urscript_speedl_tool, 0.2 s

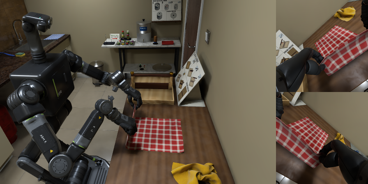R -79 722 736, 0 100 4, 100 0 -2, 0, tips 15 44 122, 23 54 126, 6 54 123, -10 42 56, -22 42 51. L -52 723 960, -1 100 -5, -97 0 23, 0, tips 16 -45 123, 23 -57 125, 6 -58 124, -10 -43 57, -21 -42 52. Base. Camera 833, -2 54 84, 100 4 0

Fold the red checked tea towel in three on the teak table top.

speedl(in_tool([0.010, -0.063, 0.000, 0.00, 0.00, 0.00]), a=5) # right
rq_move(255) # right
set_thumb([0.000, 0.000, 0.000]) # right
set_index([0.000, 0.000, 0.000]) # right
set_middle([0.000, 0.000, 0.000]) # right
set_ring([0.000, 0.000, 0.000]) # right
set_little([0.000, 0.000, 0.000]) # right
speedl(in_tool([0.006, 0.062, 0.001, 0.00, 0.00, 0.00]), a=5) # left
rq_move(255) # left
set_thumb([0.000, 0.000, 0.000]) # left
set_index([0.000, 0.000, 0.000]) # left
set_middle([0.000, 0.000, 0.000]) # left
set_ring([0.000, 0.000, 0.000]) # left
set_little([0.000, 0.000, 0.000]) # left
set_base([0.066, -0.005, 0.00])
